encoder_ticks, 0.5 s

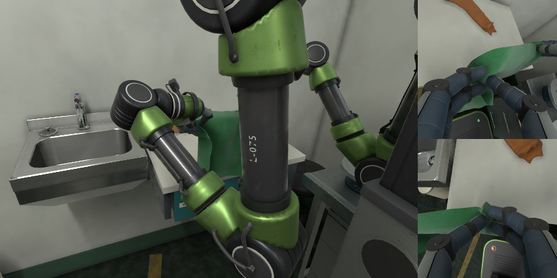R joints -13 -4 142 51 -93 109, 435 -25 1056, 47 32 -82, 19 -95 -26, 0, tips 0 -8 145, 12 9 146, -12 8 146. L joints 30 -18 142 89 -110 79, 384 154 1056, 58 -53 -62, -33 -85 42, 0, tips 0 7 146, 12 -10 146, -12 -8 146. Torso joints 630. Base. Camera -207 390 1337, 81 -37 -46, -40 -92 4
1906,1999,3663,2632,984,3283,0,0,-8,145,12,9,146,-12,8,146,2386,1845,3664,3060,800,2951,0,0,7,146,12,-10,146,-12,-8,146,630,0,0,2048

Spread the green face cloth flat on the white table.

1841,1904,3632,2526,1133,3232,0,0,9,136,12,-4,141,-12,-3,141,2322,1824,3662,2891,794,2957,0,0,-11,136,12,2,141,-12,3,141,630,0,0,2048
